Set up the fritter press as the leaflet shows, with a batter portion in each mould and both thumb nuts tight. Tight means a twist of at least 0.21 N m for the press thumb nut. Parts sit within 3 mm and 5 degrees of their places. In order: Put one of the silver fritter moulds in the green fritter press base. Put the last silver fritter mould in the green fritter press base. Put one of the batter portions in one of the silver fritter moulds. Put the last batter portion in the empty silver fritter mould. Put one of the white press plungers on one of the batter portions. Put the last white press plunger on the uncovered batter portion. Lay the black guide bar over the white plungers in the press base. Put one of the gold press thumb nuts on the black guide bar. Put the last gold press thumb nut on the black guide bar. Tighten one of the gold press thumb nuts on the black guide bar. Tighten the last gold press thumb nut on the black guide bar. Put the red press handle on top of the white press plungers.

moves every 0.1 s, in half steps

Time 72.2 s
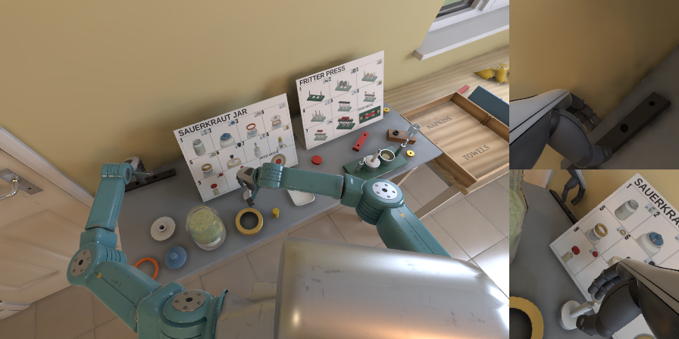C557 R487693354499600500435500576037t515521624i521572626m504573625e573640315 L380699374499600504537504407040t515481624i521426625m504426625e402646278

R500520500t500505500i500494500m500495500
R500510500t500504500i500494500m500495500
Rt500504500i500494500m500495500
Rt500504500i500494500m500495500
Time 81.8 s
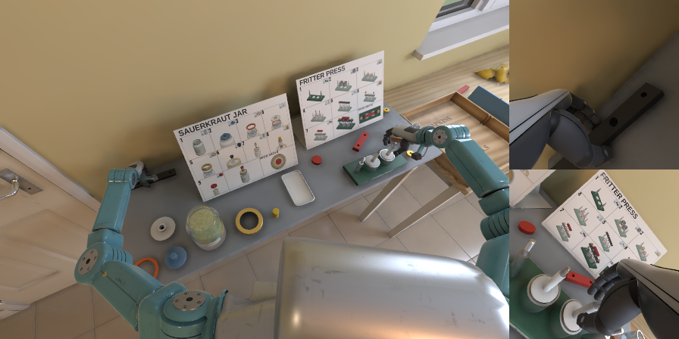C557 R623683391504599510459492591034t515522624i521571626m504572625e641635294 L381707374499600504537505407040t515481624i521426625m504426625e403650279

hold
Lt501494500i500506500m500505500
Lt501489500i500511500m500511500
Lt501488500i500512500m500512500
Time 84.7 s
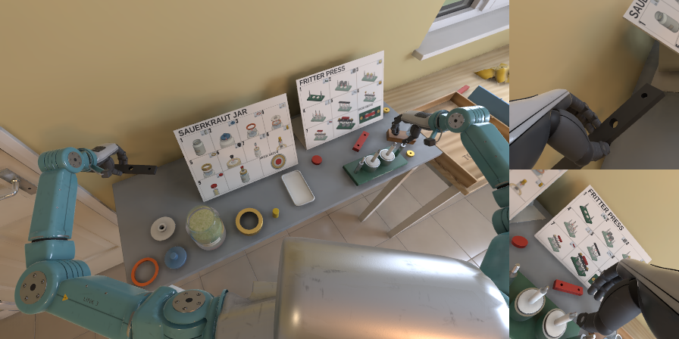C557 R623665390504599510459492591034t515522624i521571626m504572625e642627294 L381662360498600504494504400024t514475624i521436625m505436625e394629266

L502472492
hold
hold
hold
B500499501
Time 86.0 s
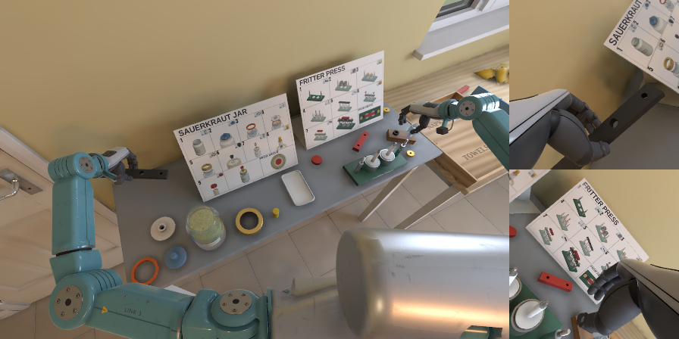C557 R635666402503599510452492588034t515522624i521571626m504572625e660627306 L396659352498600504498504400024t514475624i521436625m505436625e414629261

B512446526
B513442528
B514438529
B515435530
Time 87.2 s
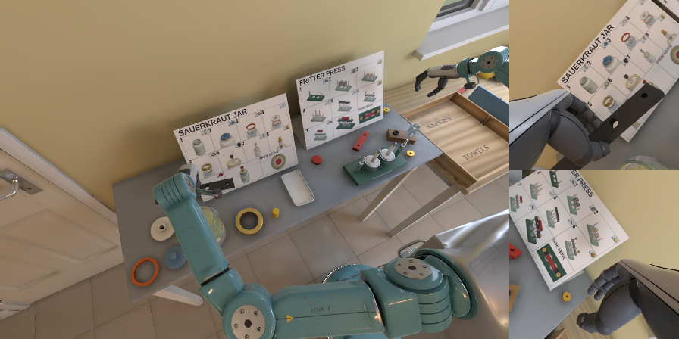C557 R667666451500599511430492571034t515522624i521571626m504572625e717627365 L452659336497600504525504403024t514475624i521436625m505436625e493629253

B513440528
B513444526
R500500500 B512448524
B510453522
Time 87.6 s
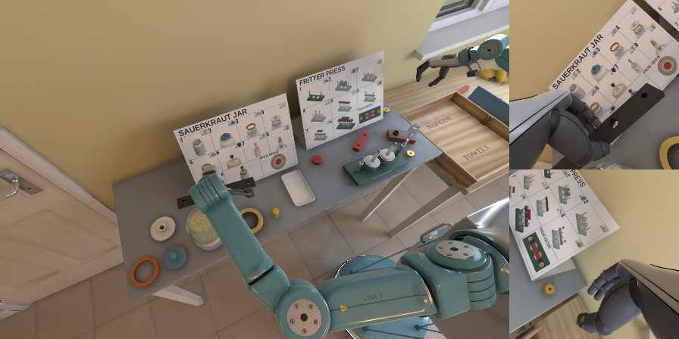C557 R674666466499599511424492565034t515522624i521571626m504572625e731627384 L468659335497600503533504406024t514475624i521436625m505436625e516629255

B509459519
B507465516
B506471514
B505477511
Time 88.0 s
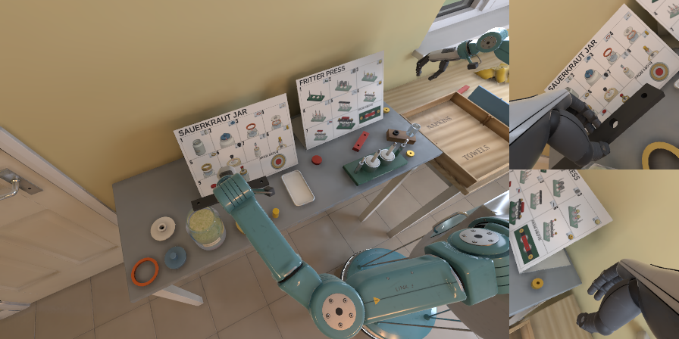C557 R677666475498599511421492561034t515522624i521571626m504572625e738627398 L478659334496600503537504407024t514475624i521436625m505436625e531629257

B503484507
Lt503469489 B502491504
hold
hold
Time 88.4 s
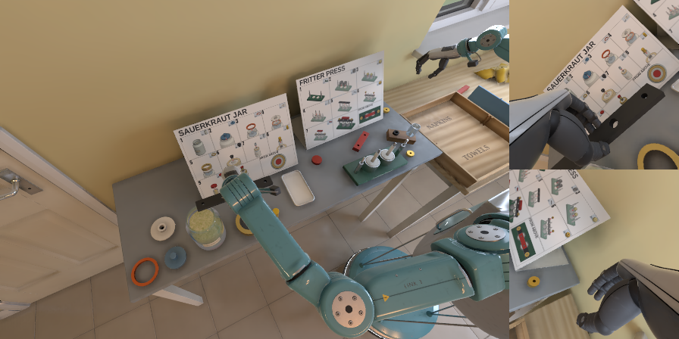C557 R678666477498599511421492561034t515522624i521571626m504572625e740627402 L480659334496600503538504408024t514475624i521436625m505436625e535629258

hold
hold
hold
hold
hold
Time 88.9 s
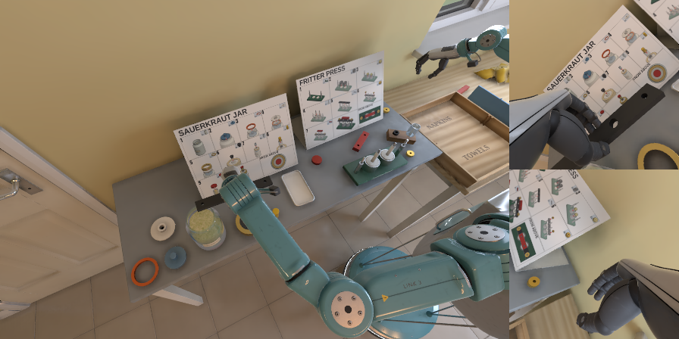C557 R678666477498599511421492561034t515522624i521571626m504572625e740627401 L480659334497600503538504408024t514475624i521436625m505436625e535629258

L522502509
L548504520
L573504529
L592506536
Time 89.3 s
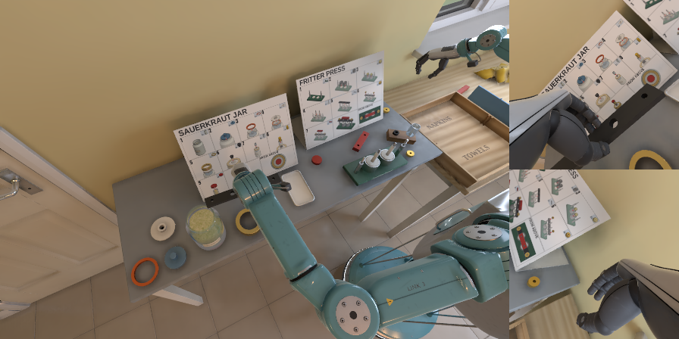C557 R678666477498599511421492561034t515522624i521571626m504572625e740627401 L489660338496600503538504408024t514475624i521436625m505436625e536626254

L600510538501500498500
L598510537
L598508537
L600506538
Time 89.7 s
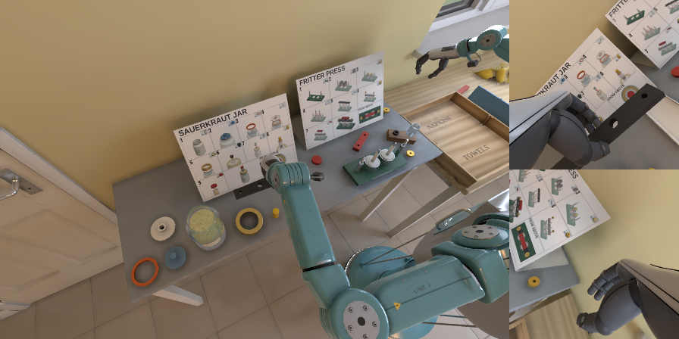C557 R678666477498599511421492561034t515522624i521571626m504572625e740627401 L510662346497600503539504408024t514475624i521436625m505436625e537623252

L599508540501498498500
L597510539
L599508540501500498500
L601506541
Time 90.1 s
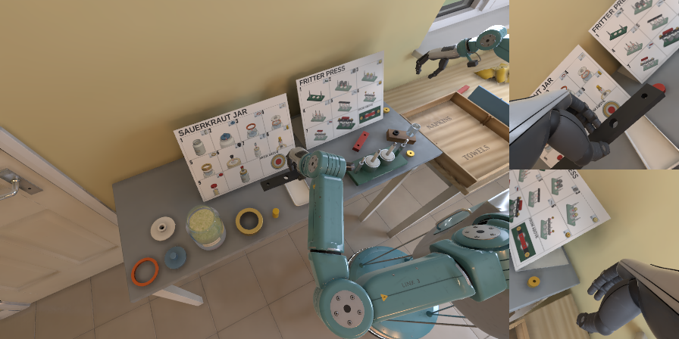C557 R678666477498599511421492561034t515522624i521571626m504572625e740627402 L531664354497600504539504408024t514475624i521436625m505436625e535632259

L601508541499500497500
L601510541
L599508540e505548586
L597506539e510540589
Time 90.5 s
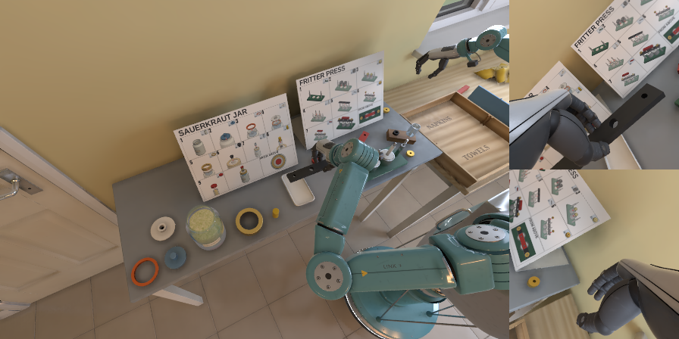C557 R678666477498599511421492561034t515522624i521571626m504572625e740627402 L552666363498600503540504408024t514475624i521436625m505436625e535644276

L597506539
L599508540
L599510540501500498500
L600510538
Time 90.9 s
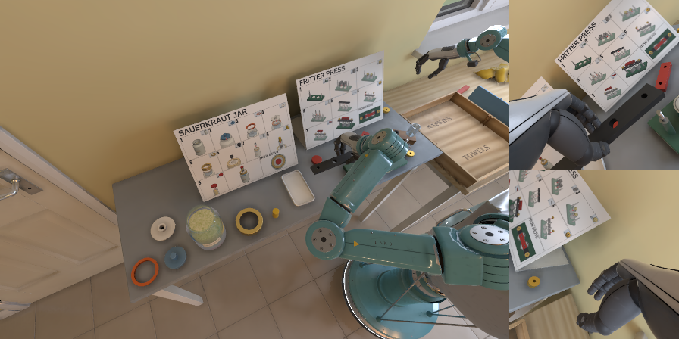C557 R678666477498599511421492561034t515522624i521571626m504572625e740627401 L573667371499600504540504408024t514475624i521436625m505436625e541652296

L602510537e542510598
L602510537e536484595
L600508538e535464590
L598508537e539456585
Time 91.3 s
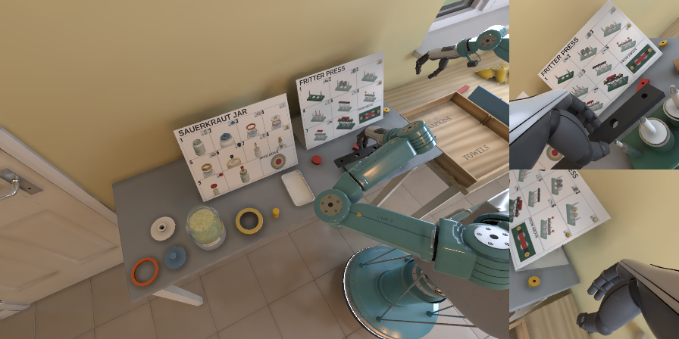C557 R678666477498599511421492561034t515522624i521571626m504572625e740627402 L595670379498600504540504408024t514475624i521436625m505436625e549650317

L597508539499500497500e545448584
L593508537e548446577
L577506531501500498500e545454561
L557504520e537468542
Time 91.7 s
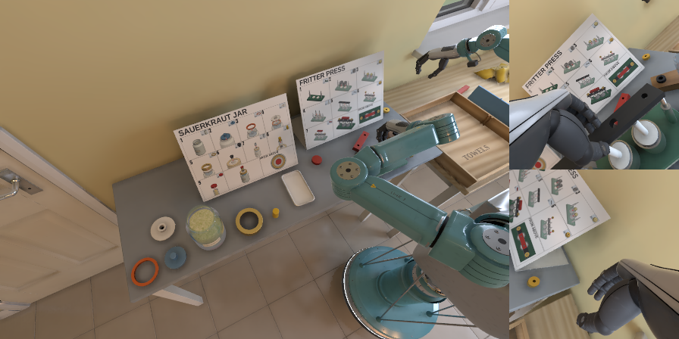C557 R678666477498599511421492561034t515522624i521571626m504572625e740627402 L614671387499600503540503409024t514475624i521436625m505436625e559640333

L530502511e522480523
L511498506501500498500
hold
hold
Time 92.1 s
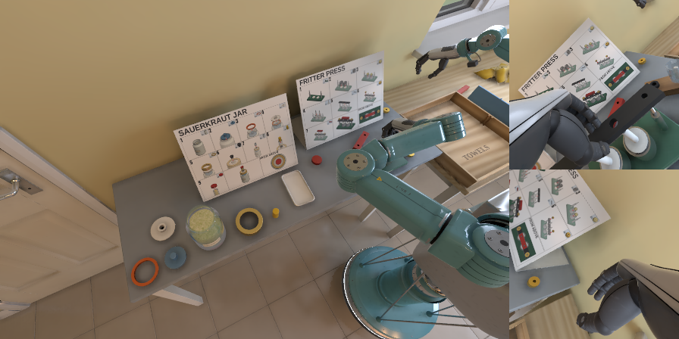C557 R678666477498599511421492561034t515522624i521571626m504572625e740627401 L618672388500600504541503409024t514475624i521436625m505436625e562637336

L497508501500498500500
L495516502
L495520502
L497516501
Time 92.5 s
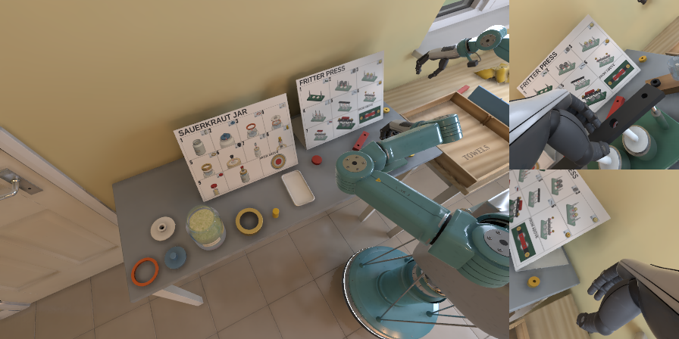C557 R678666477498599511421492561034t515522624i521571626m504572625e740627401 L617674389500600504541503409024t514475624i521436625m505436625e561639335

L500510500
hold
hold
hold
L500502500499500502500
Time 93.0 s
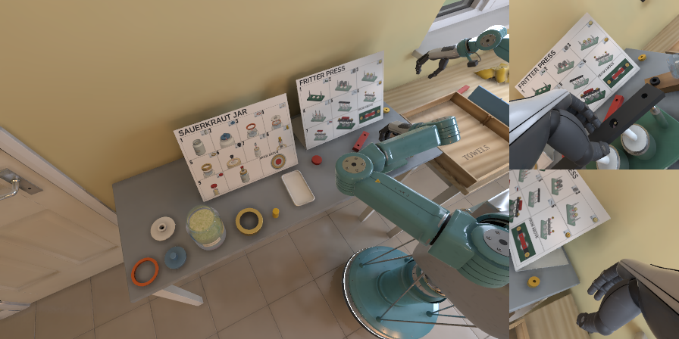C557 R678666477498599511421492561034t515522624i521571626m504572625e740627401 L617676389500600504541503409024t514475624i521436625m505436625e561640335

L500506500
L502506501499498502500
L500504500
L500504500500502500500
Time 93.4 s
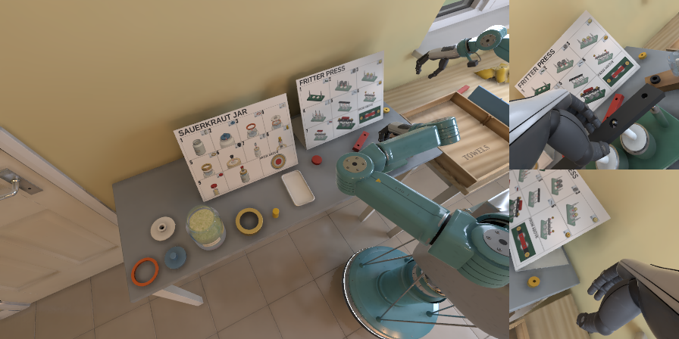C557 R678666477498599511421492561034t515522624i521571626m504572625e740627401 L617677389498600503542503409024t514475624i521436625m505436625e562640335

L500504500500504500500
hold
L501504498500498500500
L500506500
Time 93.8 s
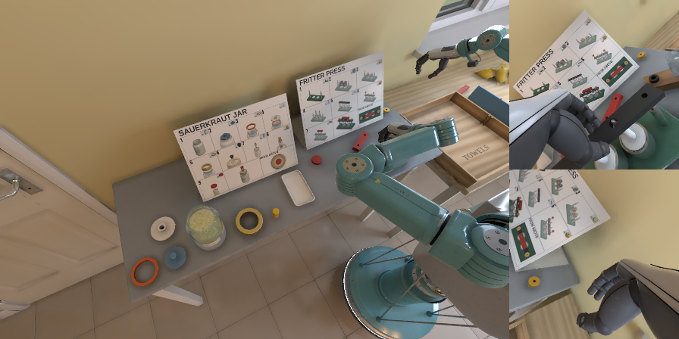C557 R678666477498599511421492561034t515522624i521571626m504572625e740627401 L617678389498600503541503409024t514475624i521436625m505436625e562640335

L499506502
L499506502
L500506500
hold
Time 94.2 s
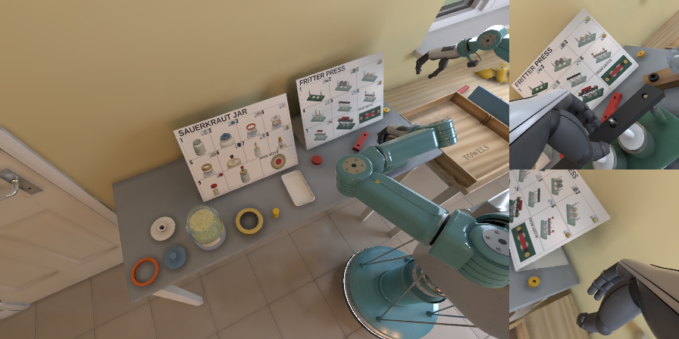C557 R678666477498599511421492561034t515522624i521571626m504572625e740627401 L617679389499600503541503409024t514475624i521436625m505436625e562641335

hold
hold
L500508500
L500516500
L498520499501502498500
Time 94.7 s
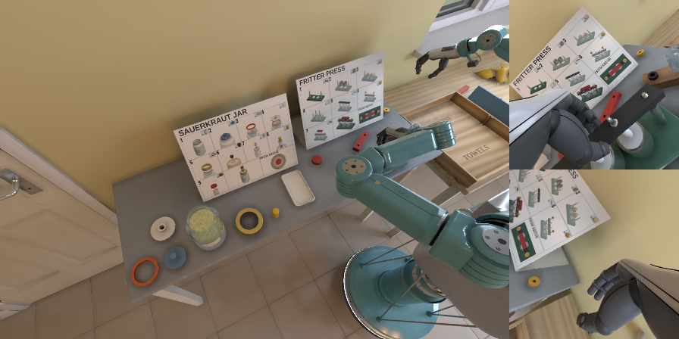C557 R678666477498599511421492561034t515522624i521571626m504572625e740627401 L617682389499600503541503409024t514475624i521436625m505436625e562642334

L498520499
L498518499
L498520499t502476493i500514495m499508497
L498520499t500492498i500505498m500503499
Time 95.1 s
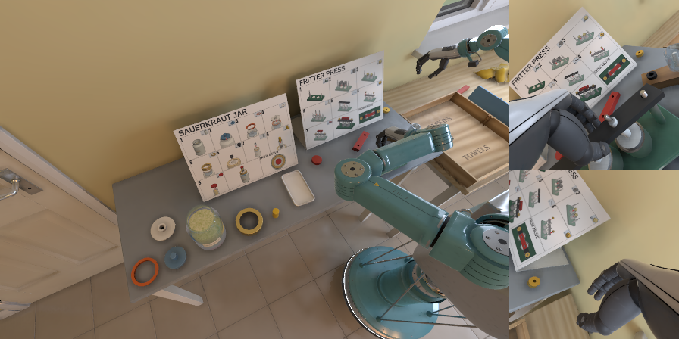C557 R678665477498599511421492561034t515522624i521571626m504572625e740627401 L617683389499600505541504409024t514475624i521436625m504436624e561644333

L498520499t500501500i500499500m500499500
Lt500501500i500499500m501498500
Lt500501500i500498500m500498500
Lt500501500i500498500m500498500
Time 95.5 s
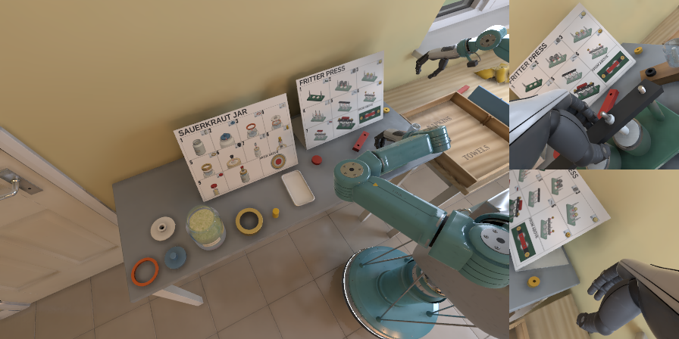C557 R678666477498599511421492561034t515522624i521571626m504572625e740627402 L617685389499600503541503409029t514478624i521434625m505433625e561645333

Lt501504500i500494501m500495501
Lt501507500i500491500m500491500
Lt501505500i500492500m500492500
hold
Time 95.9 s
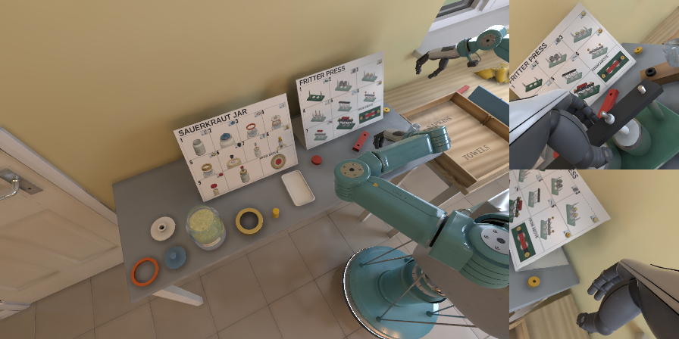C557 R678666477498599511421492561034t515522624i521571626m504572625e740627401 L617685389499600503541503409043t515483624i521425625m505425625e561645333

hold
hold
Lt500499500
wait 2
L500490500
L502482501t500497500i500502500m500502500
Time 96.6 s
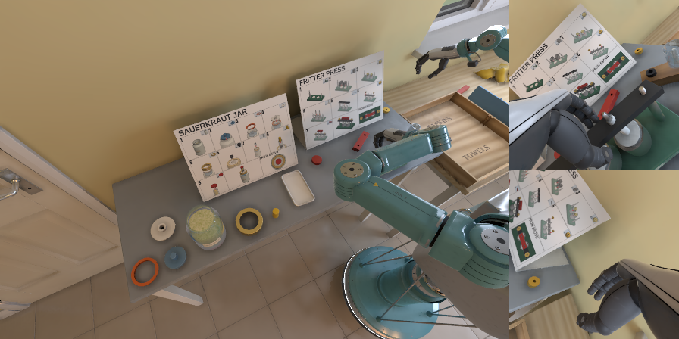C557 R678666477498599511421492561034t515522624i521571626m504572625e740627401 L617684389499600504541503409043t515482624i521424625m505424625e561644333

L502484501t500492500i500508500m500508500
Lt500489500i500511500m500511500
Lt500489500i500511500m500511500
Lt500499500i501500500m500499500
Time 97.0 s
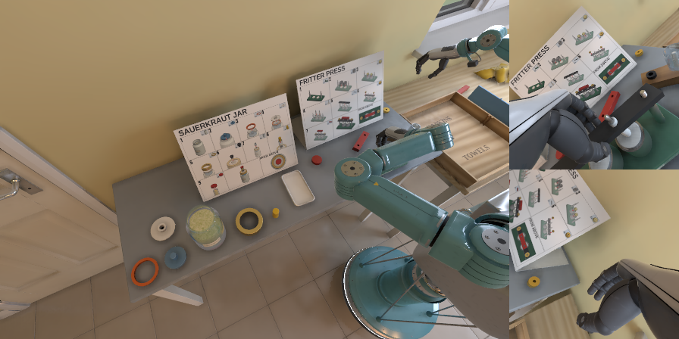C557 R678666477498599511421492561034t515522624i521571626m504572625e740627401 L617682389499600503541503409028t515476625i521433625m505433625e562644333

Lt501490497i500503498m500500499
Lt502478493i499511496m500504497
Lt503471490i499516495m500508497
Li499516495
Lt503471490i499518494m500509497
hold
Li500518494
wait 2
L498500504
L499502502
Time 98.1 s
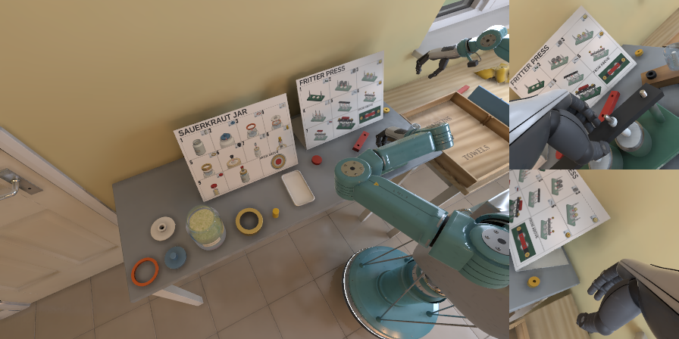C557 R678665477498599511421492561034t515522624i521571626m504572625e740627401 L617683389499600503541503409024t515474624i521435624m504435624e562644333

L501502503
L501504503
L502504501
L502506501
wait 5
L502502501e501494503
L502500501
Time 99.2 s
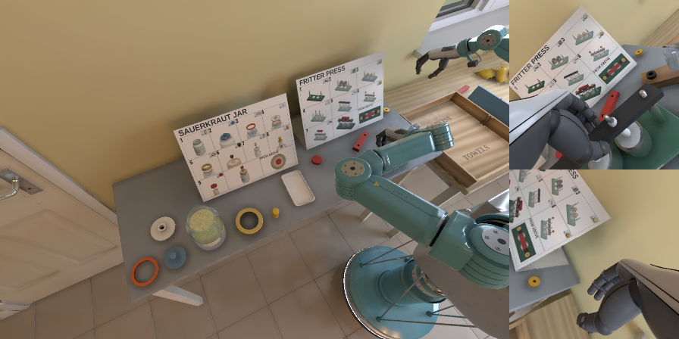C557 R678666477498599511421492561034t515522624i521571626m504572625e740627401 L618683389499600503541503409024t515474624i521435625m504434624e562643334

L502498501
L500494500
hold
hold
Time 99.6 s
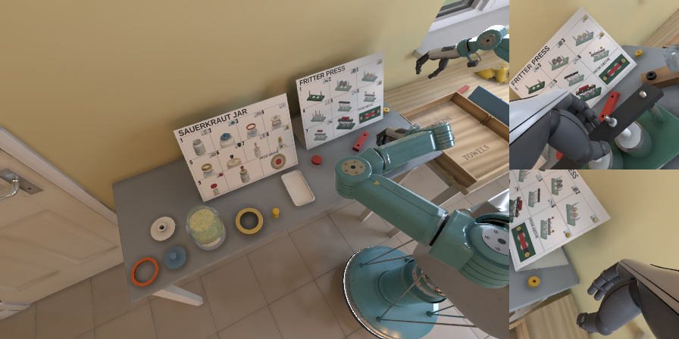C557 R678666477498599511421492561034t515522624i521571626m504572625e740627402 L618682389499600503541503409024t515474624i521435625m504434624e562643334

hold
L500500500
L501500498
L501502498
hold
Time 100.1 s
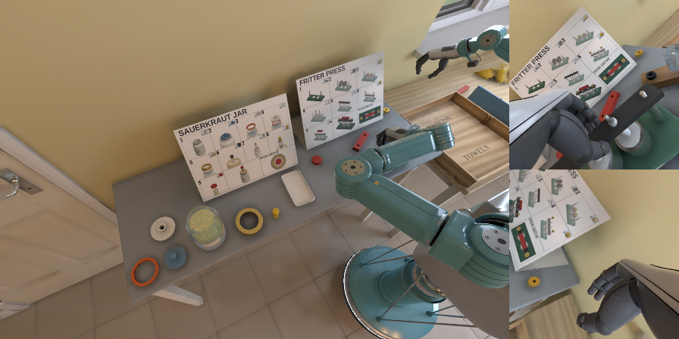C557 R678666477498599511421492561034t515522624i521571626m504572625e740627401 L618682388499600503541503409024t515474624i521435625m504434624e562643334

L501504498
L501504498
L500506500
hold
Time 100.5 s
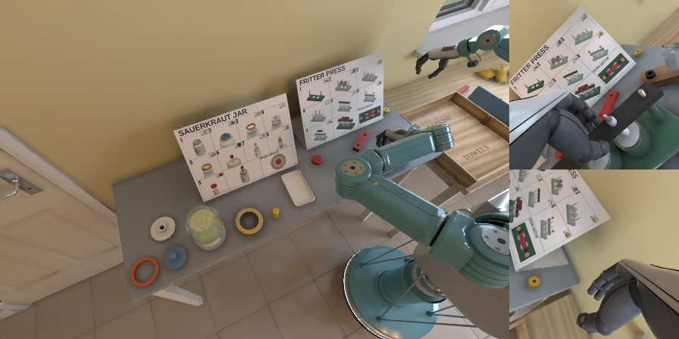C557 R678666477498599511421492561034t515522624i521571626m504572625e740627401 L618683388499600503541503409024t515474624i521435625m504434624e562643334

L500502500
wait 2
L500500500
L500500500499498502500
hold
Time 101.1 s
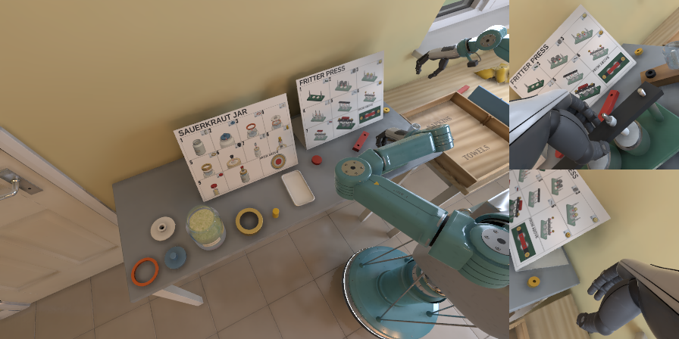C557 R678666477498599511421492561034t515522624i521571626m504572625e740627401 L618684388499600503542503409024t515474624i521435625m504434624e562644334

L502500501499498502500
L502500501499498502500
L500500500
L500500500499500502500
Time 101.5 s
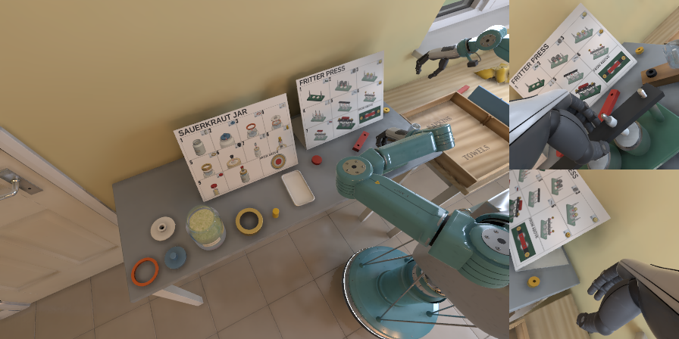C557 R678666477498599511421492561034t515522624i521571626m504572625e740627401 L618684388498600503542503409024t515474624i521435625m504434624e563644334

L500500500500502504500
L500500500
L500502500499502502500
hold
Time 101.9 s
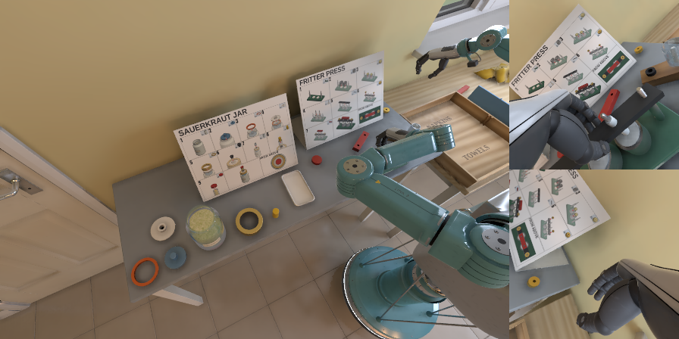C557 R678666477498599511421492561034t515522624i521571626m504572625e740627401 L618684388496600502541504409024t515474624i521435625m504434624e563643335

L500500500
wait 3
L500502500501500498500
L500504500502500496500
L500506500502500496500
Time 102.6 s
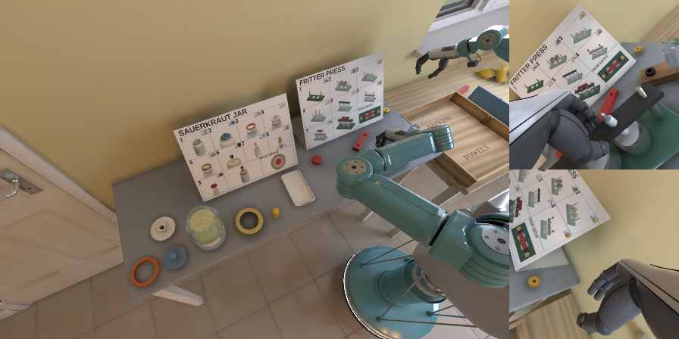C557 R678666477498599511421492561034t515522624i521571626m504572625e740627401 L618685388497600503541504409024t515474624i521435625m504434624e563644334

L500506500502500496500
L500506500
L500506500t502477493i499513496m500506498
Lt501492498i500505499m500502499
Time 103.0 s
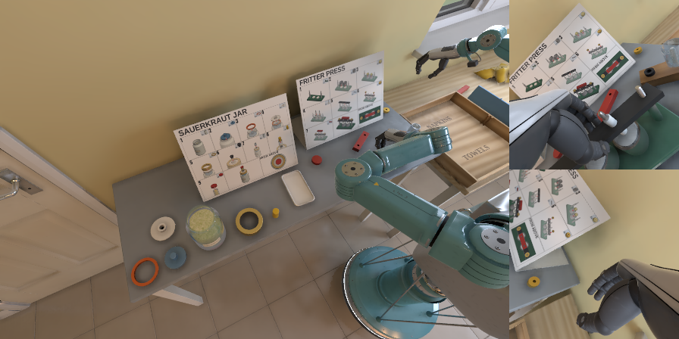C557 R678665477498599511421492561034t515522624i521571626m504572625e740627401 L618686389499600504541504409025t515474624i521435625m504434624e562645334

Lt500501500i500499500m500499500
Lt500501500i500499500m500499500
Lt500502500i500498500m500498500
Lt500502500i500498500m500498500
Lt500506500i500494500m500494500
